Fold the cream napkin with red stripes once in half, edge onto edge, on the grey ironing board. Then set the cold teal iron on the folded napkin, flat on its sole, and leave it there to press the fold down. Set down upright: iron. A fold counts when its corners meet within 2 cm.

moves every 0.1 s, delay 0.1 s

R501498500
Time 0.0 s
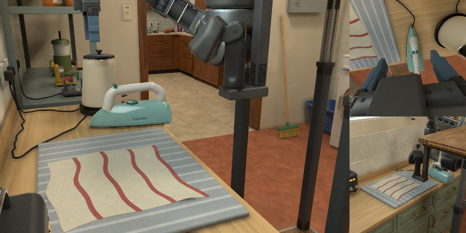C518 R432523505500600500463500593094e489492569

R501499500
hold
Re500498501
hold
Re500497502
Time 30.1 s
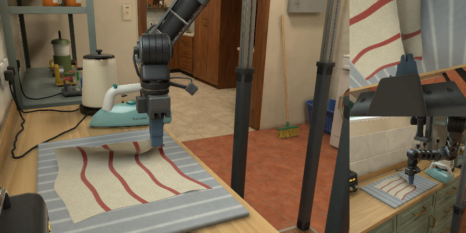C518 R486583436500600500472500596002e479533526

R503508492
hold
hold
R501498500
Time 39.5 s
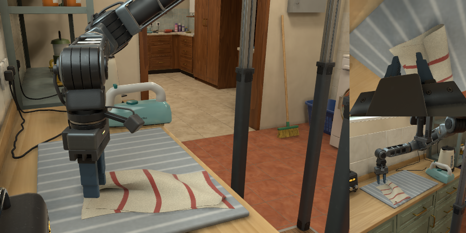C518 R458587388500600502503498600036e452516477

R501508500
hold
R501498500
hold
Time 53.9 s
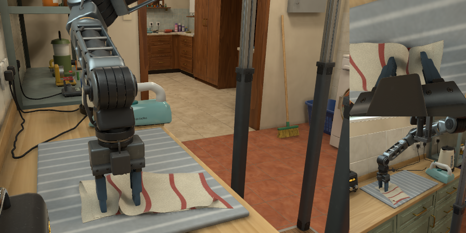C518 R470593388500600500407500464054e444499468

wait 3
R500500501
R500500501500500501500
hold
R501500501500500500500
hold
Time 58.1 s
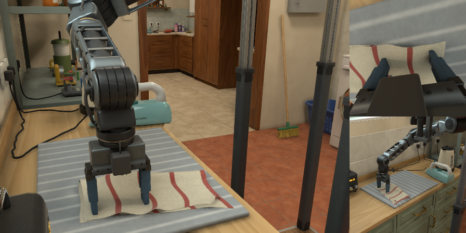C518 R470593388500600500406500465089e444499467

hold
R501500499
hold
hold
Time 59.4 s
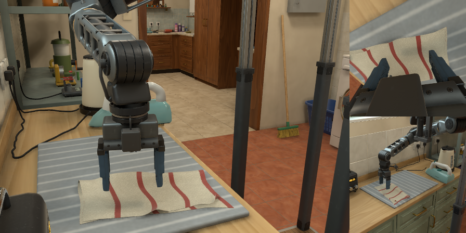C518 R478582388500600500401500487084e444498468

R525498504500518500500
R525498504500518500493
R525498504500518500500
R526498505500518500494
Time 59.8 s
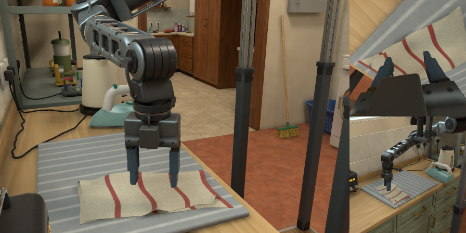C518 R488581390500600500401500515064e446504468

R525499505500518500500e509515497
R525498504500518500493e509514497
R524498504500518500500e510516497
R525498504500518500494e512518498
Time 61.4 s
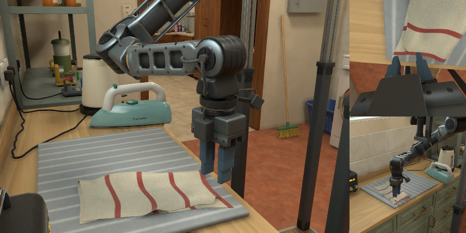C518 R517580394500600500437500578036e461525465

hold
R502506500500494500496
R502513498499488500493
R502516498499487500500
R502518499500488500500
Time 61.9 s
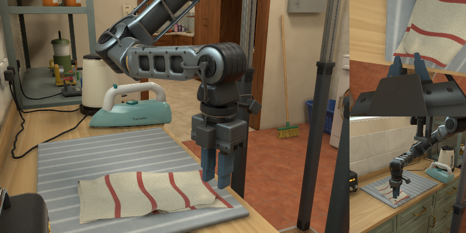C518 R517584394500600500429500570029e461525464

R502518499500493500500e501499496
R501516500
R501509501
R501503501
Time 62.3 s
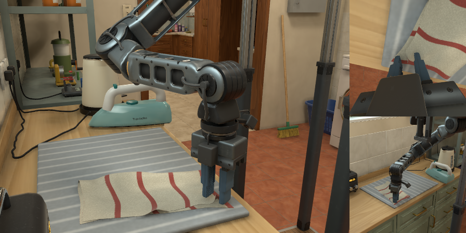C518 R518592393500600500423500564029e461524463

hold
hold
R501498501500500501472
hold
R501498500500500500500
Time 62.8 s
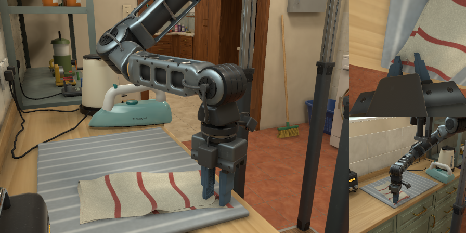C518 R518593393500600500423500564029e461525463

R500498500
hold
hold
hold
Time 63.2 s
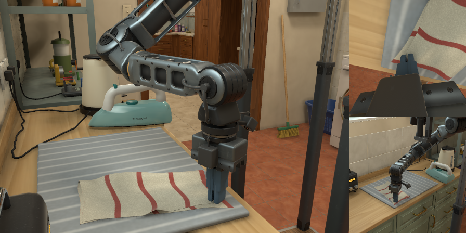C518 R518592393500600500423500564002e461525463

hold
R502495500
R504492498
R505492497
R506493496
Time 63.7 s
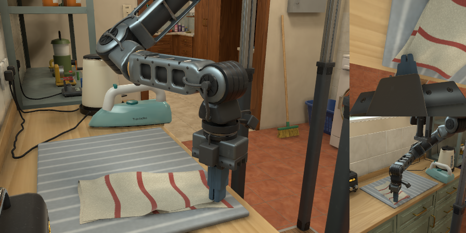C518 R518591393500600500423500564002e462525462

R507495496
R507497496
R504498497
hold
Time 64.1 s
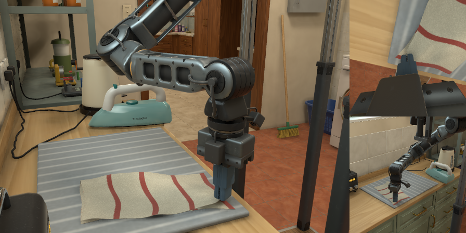C518 R521590391500600500423500564002e463525460

hold
hold
R501499501
R502501500
R502502500500499500528
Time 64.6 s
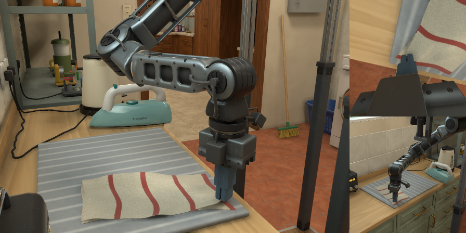C518 R521590390500600500423500564002e463525459

R502501500
hold
hold
hold
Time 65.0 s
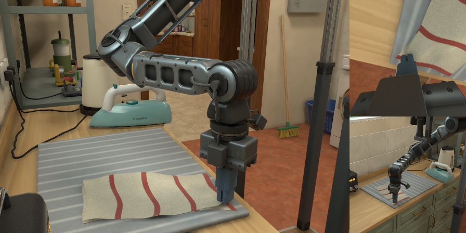C518 R521590390500600500422500563007e464526459

hold
hold
hold
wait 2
R503499498500501499500
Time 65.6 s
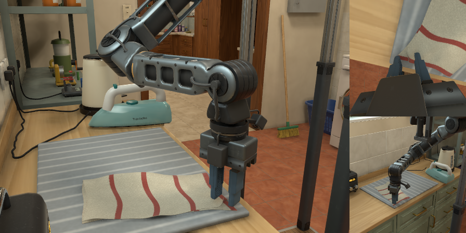C518 R521590390500600500422500563030e464526459

R506499496
R507499495
R507499495
R507499496
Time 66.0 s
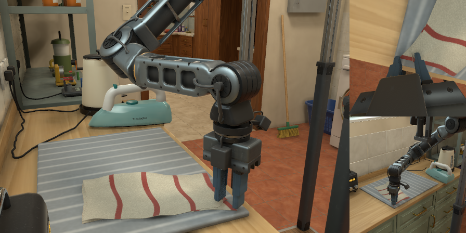C518 R523591388501600500423500564030e465526457

R506500497
R504501497
R504501498
R504501498
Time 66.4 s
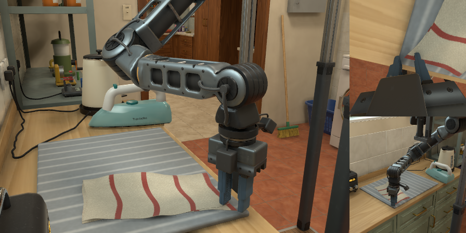C518 R525592386501600500423500564030e467527455

R503501498
R502500499e499498497
hold
hold
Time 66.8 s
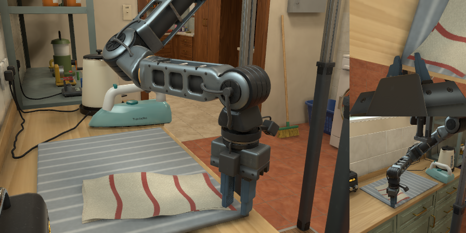C518 R526592386501600500423500564030e467527454

R501499501
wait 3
R500500501
hold
R501500501
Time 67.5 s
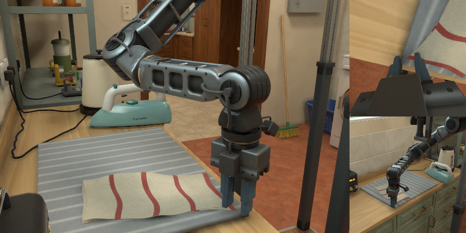C518 R526593386501600500423501564030e467527454

R501500501
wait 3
R501500500
R502500500
R503500499
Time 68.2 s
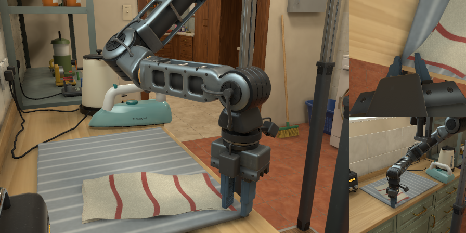C518 R526593385500600500423500564030e467527454

hold
R503499499
R503499499
R503499499
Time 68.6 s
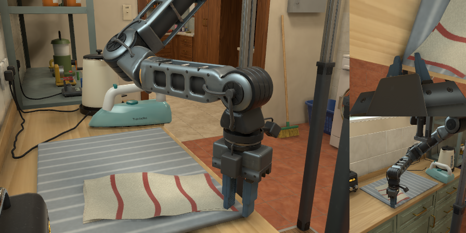C518 R527593385500600500423500564030e468527453

R502500499
R502500499
hold
hold
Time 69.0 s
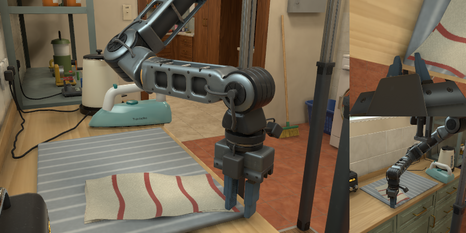C518 R528593384500600500423500564030e468528452

hold
R500492502
R499486503499500500500
R496484505
R493484507
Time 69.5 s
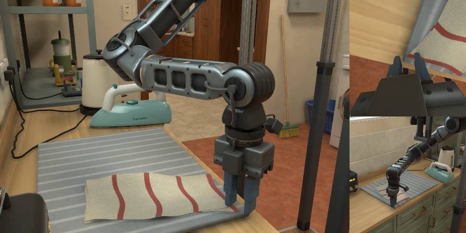C518 R528590385500600500423500564030e468527452

R492485507
R494487507
R497492504
R499497502
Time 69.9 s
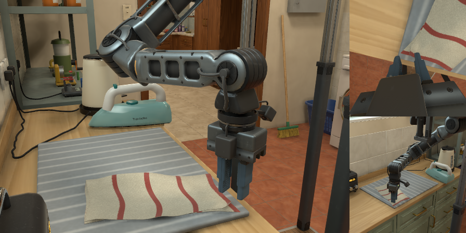C518 R524585387500600499423501564030e465525455

R500499501
hold
R499498501
R490498503
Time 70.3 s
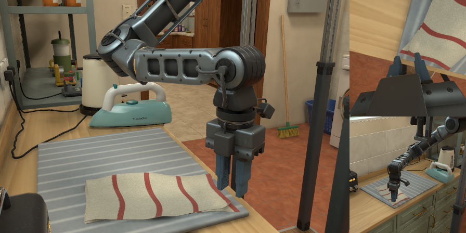C518 R524584388500600499423501564030e464525456

R479497506e487491512
R468496509e483487518
R462496510
R460497510
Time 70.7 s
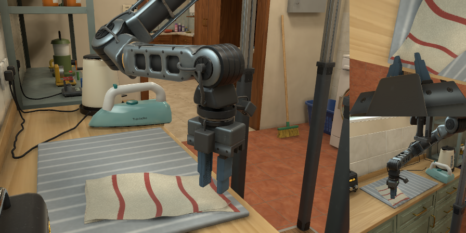C518 R513583390500600500423501564030e460522461

R460500510501500501500
R463508508
R467516507e493494518
R480519504e497498511
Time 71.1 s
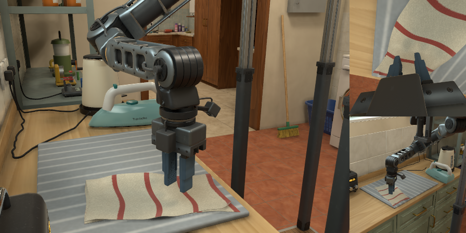C518 R497586393500600500423500564030e454518471

R492518502
R499511501
hold
hold
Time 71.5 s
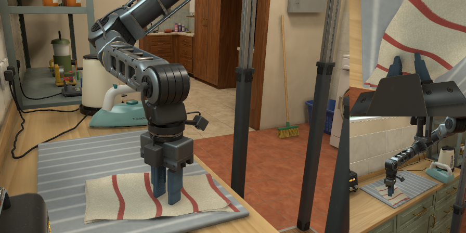C518 R493593394500600500423499564030e454518474

hold
R501499500
hold
R501500500
R501500501
R501500501
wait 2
R499500502
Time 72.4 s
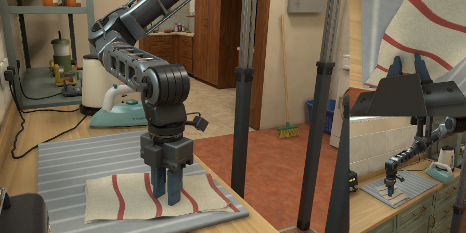C518 R493593394500600500423500564030e454519474

R497500504
R494500507500500500500
R490500509
R488500511
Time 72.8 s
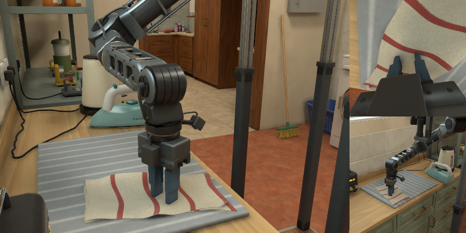C518 R491593396500600500423500564030e454518476

R487500512
R487500512
R487500512
R487500512
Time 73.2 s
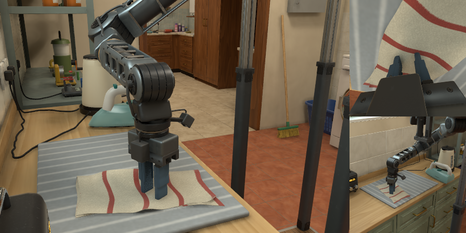C518 R485593400500600500423500564030e452517482

R488500511
R490500509
R493500507
R495500505
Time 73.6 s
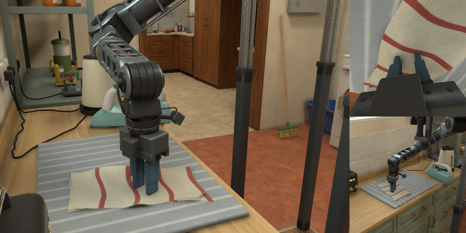C518 R481593404500600500423500564030e451515487

hold
hold
hold
R501488501500500500497
R503477501
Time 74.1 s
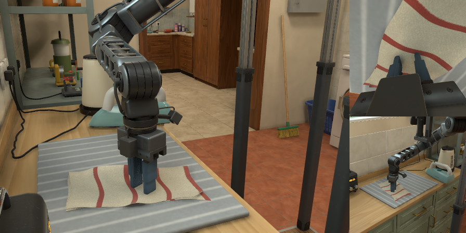C518 R480593404500600500423500564030e451515488

R513475499501500500500
R525479496
R535487494e503504481
R540494493
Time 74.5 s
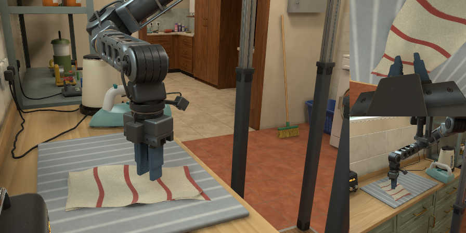C518 R487583403500600500423500564027e450514484

R542499493
R542501493
R537509494
R529517495
